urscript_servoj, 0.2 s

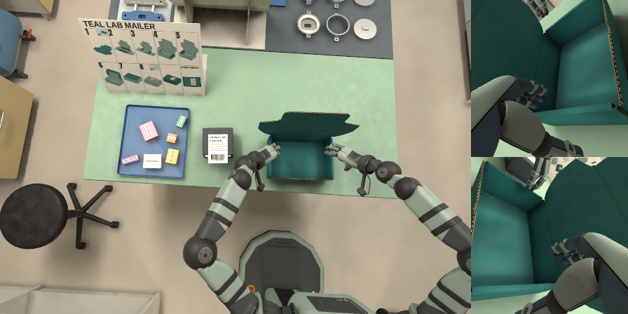R joints 130 16 35 87 6 -20 -52, 593 -41 988, 5 6 -100, 63 78 8, 81, tips 12 -10 103, 18 88 105, 3 90 106, -11 90 102. L joints 119 45 54 86 34 -24 -85, 585 209 957, 3 -4 -100, -64 76 -5, 77, tips 13 2 105, 18 -87 105, 4 -89 105, -11 -87 102. Torso joints 688. Base. Camera 404 333 1964, 18 0 -98, 6 -100 1
servoj([2.2717, 0.2807, 0.6067, 1.5212, 0.1129, -0.3482, -0.9043]) # right
rq_move(0) # right
set_thumb([0.012, -0.010, 0.103]) # right
set_index([0.018, 0.088, 0.105]) # right
set_middle([0.003, 0.090, 0.106]) # right
set_ring([-0.011, 0.090, 0.102]) # right
servoj([2.0826, 0.7899, 0.9421, 1.5097, 0.5902, -0.4201, -1.4913]) # left
rq_move(12) # left
set_thumb([0.013, 0.002, 0.105]) # left
set_index([0.018, -0.087, 0.105]) # left
set_middle([0.004, -0.089, 0.105]) # left
set_ring([-0.011, -0.087, 0.102]) # left
set_torso([0.688])
set_base([0.000, 0.000, 0.0000])

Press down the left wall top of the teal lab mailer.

servoj([2.2705, 0.2791, 0.6068, 1.5184, 0.1131, -0.3493, -0.9033]) # right
set_index([0.018, 0.089, 0.104]) # right
set_middle([0.003, 0.090, 0.105]) # right
servoj([2.1141, 0.8249, 0.9657, 1.6576, 0.6607, -0.1547, -1.2225]) # left
rq_move(0) # left
set_thumb([0.013, 0.011, 0.104]) # left
set_index([0.018, -0.089, 0.104]) # left
set_ring([-0.011, -0.090, 0.102]) # left
